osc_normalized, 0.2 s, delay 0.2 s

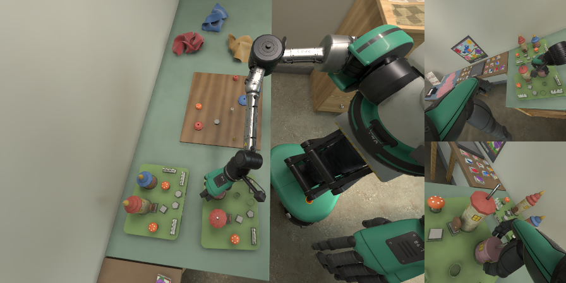R 617 -68 73, 1 -3 -100, 100 7 1, 60, tips 15 9 124, 24 84 126, 6 84 126, -10 40 61, -22 40 54. L 438 153 361, 0 0 -100, -100 0 0, 96, tips 15 12 123, 21 -106 124, 4 -106 125, -13 -107 122, -28 -104 102. Base. Camera 655 30 797, -12 -37 -92, -92 39 -3

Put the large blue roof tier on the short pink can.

[-0.003, -0.005, 0.099, 0.000, 0.000, 0.000, -0.26, 0.000, 0.000, 0.000, 0.000, 0.000, 0.000, 0.000, 0.000, 0.000, 0.000, 0.000, 0.008, -0.005, -0.002, 0.009, 0.000, 0.000, 0.000, 0.000, 0.000, 0.000, -1.00, 0.000, 0.000, 0.000, 0.000, 0.000, 0.000, 0.000, 0.000, 0.000, 0.000, 0.000, 0.000, 0.000, 0.000, 0.000, 0.000, 0.000, 0.000]
